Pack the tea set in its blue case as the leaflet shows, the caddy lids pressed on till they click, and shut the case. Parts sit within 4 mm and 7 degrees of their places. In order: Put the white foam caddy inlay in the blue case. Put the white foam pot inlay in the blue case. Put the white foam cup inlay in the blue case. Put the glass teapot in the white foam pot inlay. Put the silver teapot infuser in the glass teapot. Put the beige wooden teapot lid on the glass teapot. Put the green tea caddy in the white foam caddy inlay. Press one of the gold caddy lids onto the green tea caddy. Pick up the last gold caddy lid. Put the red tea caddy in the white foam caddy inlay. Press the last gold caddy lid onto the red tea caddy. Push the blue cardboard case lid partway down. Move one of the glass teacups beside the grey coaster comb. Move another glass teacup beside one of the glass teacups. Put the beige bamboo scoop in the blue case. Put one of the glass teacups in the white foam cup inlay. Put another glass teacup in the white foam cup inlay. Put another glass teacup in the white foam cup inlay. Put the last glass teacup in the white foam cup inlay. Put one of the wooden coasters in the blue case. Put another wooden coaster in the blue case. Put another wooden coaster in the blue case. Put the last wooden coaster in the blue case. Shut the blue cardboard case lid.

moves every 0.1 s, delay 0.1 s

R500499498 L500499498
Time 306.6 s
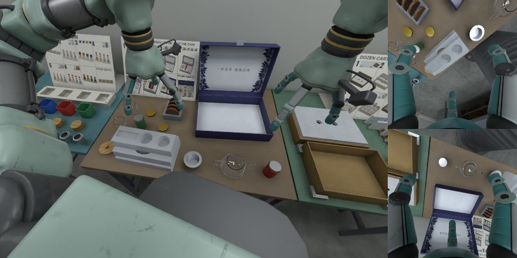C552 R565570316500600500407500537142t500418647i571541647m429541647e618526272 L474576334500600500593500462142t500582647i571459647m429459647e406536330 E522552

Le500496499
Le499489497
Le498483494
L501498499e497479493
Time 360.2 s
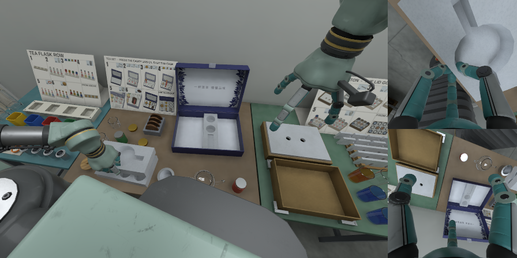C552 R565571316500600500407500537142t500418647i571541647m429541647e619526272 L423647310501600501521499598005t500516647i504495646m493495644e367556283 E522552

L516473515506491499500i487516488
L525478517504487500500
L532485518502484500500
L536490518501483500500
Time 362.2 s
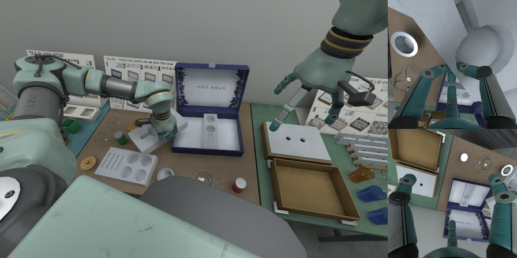C552 R565571316500600500407500537142t500418647i571541647m429541647e618526272 L474636342495600505431493572005t500516647i505495646m494495644e408558332 E522552

L532500519500482500500
L532500519500482499500t500481490i481513485
L532500519500482499500e535504513
L532499519501482500500
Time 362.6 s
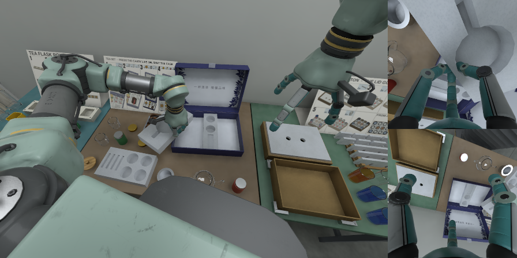C552 R565571316500600500407500537142t500418647i571541647m429541647e618526272 L485637349495600504418493556005t500516647i505495646m494495644e419561338 E522552

L532499520501482500500
L532499520501482500500
L531499520500481500500i482513485
L531499520500481500500
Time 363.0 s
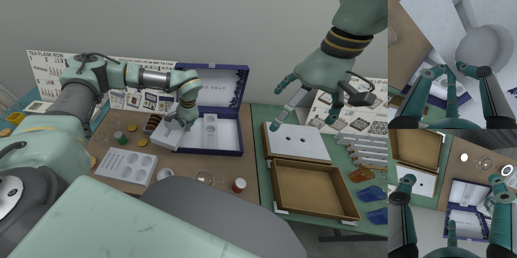C552 R565571316500600500407500537142t500418647i571541647m429541647e618526272 L496637356494600503408493538005t500516647i505495646m494495644e430562341 E522552

L530501520500482500500
L528506520501484500500
L524512520501486500500
L516519519
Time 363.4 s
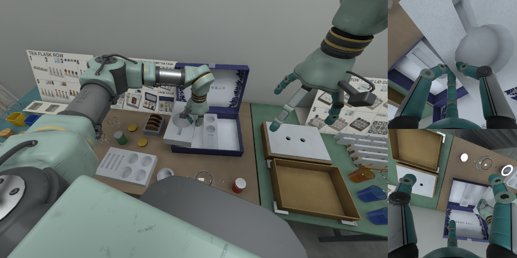C552 R565571316500600500407500537142t500418647i571541647m429541647e618526272 L505638363493600501402493518005t500516647i504495646m494495644e442564343 E522552

L508523516501495499500
L502521512
L499517508
L499509504
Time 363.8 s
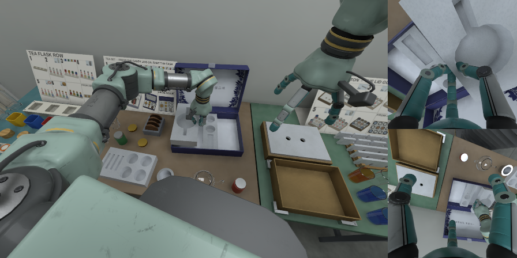C552 R565571316500600500407500537142t500418647i571541647m429541647e618526272 L508646369493600501401493511005t500516647i504495646m494495644e448569343 E522552

L500504501
hold
L500499499
hold
L499498499500500501500
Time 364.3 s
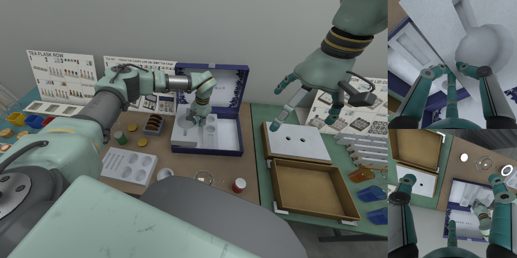C552 R565571316500600500407500537142t500418647i571541647m429541647e618526272 L508648370494600502401494512005t500516647i504495646m494495644e449571343 E522552

hold
hold
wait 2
L500499499
L500500499499499499500
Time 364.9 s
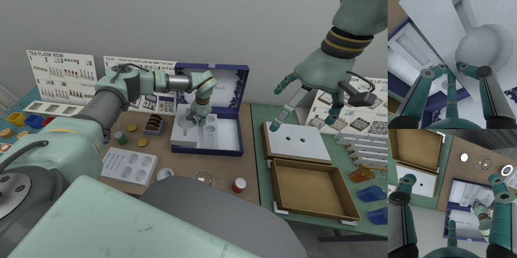C552 R565571316500600500407500537142t500418647i571541647m429541647e618526272 L508648370493600501401493512005t500516647i504495646m494495644e449571343 E522552

L501502499
L501504499499499499500
L500505498499499499500
L500505498
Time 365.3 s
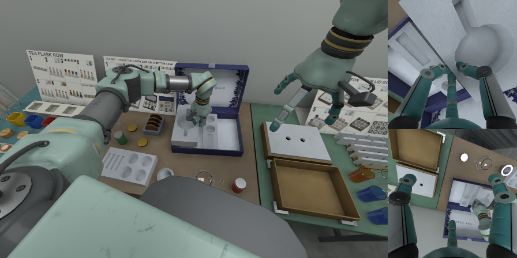C552 R565571316500600500407500537142t500418647i571541647m429541647e618526272 L509649370494600500401494511005t500516647i504495646m494495644e450571342 E522552

L500505499
L500506499
L500506499
L499506499
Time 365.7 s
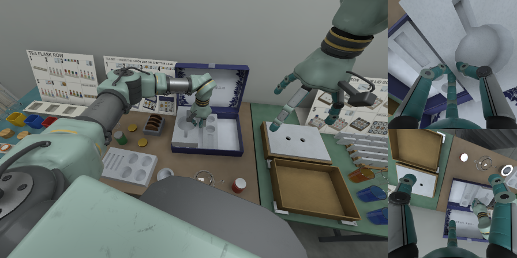C552 R565571316500600500407500537142t500418647i571541647m429541647e618526272 L509651370494600500401495510005t500516647i504495646m494495644e450573342 E522552

L499506499
L499506499
L500506498
L500506498
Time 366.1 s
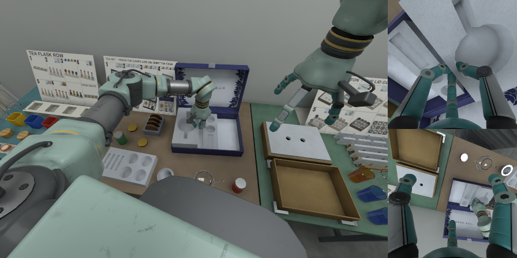C552 R565571316500600500407500537142t500418647i571541647m429541647e618526272 L509654370494600500401494510005t500516647i504495646m494495644e450575342 E522552

L500506499
L500506499
L500506499
L500505499
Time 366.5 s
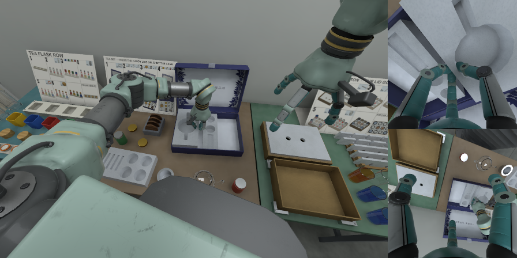C552 R565571316500600500407500537142t500418647i571541647m429541647e618526272 L509657370494600500401495510005t500516647i504495646m494495644e451576341 E522552

L500505499
L499505499
L499506499
L499507499
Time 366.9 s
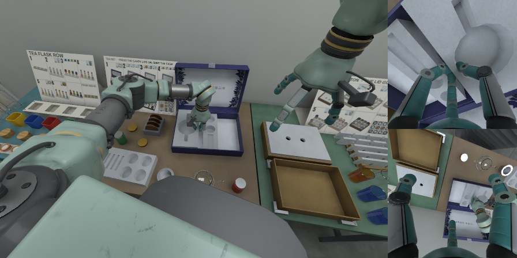C552 R565571316500600500407500537142t500418647i571541647m429541647e618526272 L509659370494600500401495510005t500516647i504495646m494495644e451578341 E522552

L500496499
hold
hold
hold
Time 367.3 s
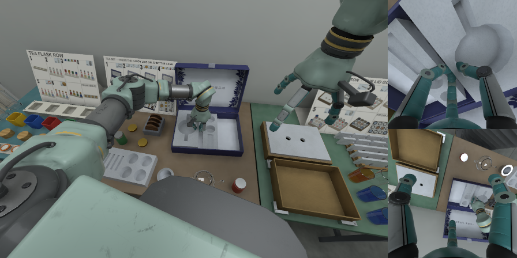C552 R565571316500600500407500537142t500418647i571541647m429541647e618526272 L509659370494600500401495510005t500516647i504495646m494495644e451578341 E522552

hold
hold
L499500499
L500502499
L500505498
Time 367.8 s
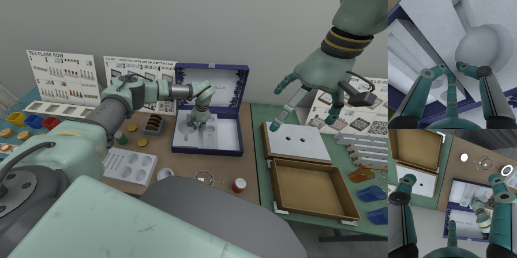C552 R565571316500600500407500537142t500418647i571541647m429541647e618526272 L509659370494600500401495510005t500516647i504495646m494495644e451578341 E522552

L500505498
L500506498
L500505499
L500505499
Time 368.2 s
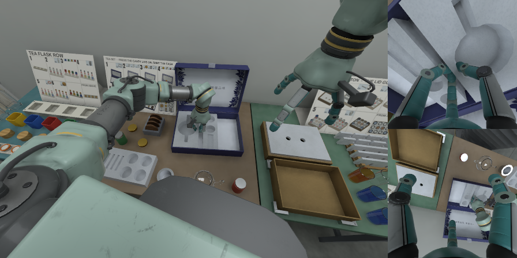C552 R565571316500600500407500537142t500418647i571541647m429541647e618526272 L509661370494600500401495510005t500516647i504495646m494495644e452579340 E522552

L499505499
L499506499
L499506499
L500504499
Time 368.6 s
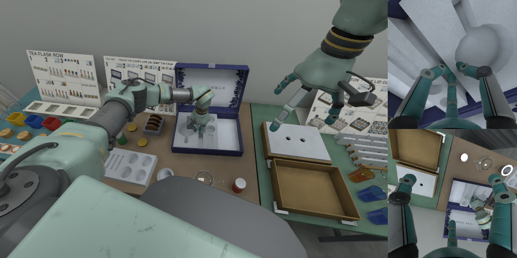C552 R565571316500600500407500537142t500418647i571541647m429541647e618526272 L509663370494600500401495510005t500516647i504495646m494495644e452580340 E522552

L500498499
hold
hold
hold
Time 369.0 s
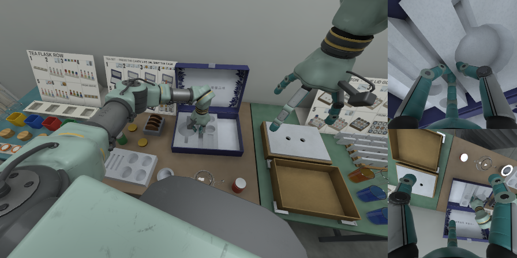C552 R565571316500600500407500537142t500418647i571541647m429541647e618526272 L509664370494600500401494510005t500516647i504495645m494495644e453581340 E522552

hold
L499499498
Lt500482491i483512487
Lt500491496i491506494m507505495
Lt500501500i500500501m500500501
Lt500502500i501499500m499499500
Lt500503500i502499500m498499500
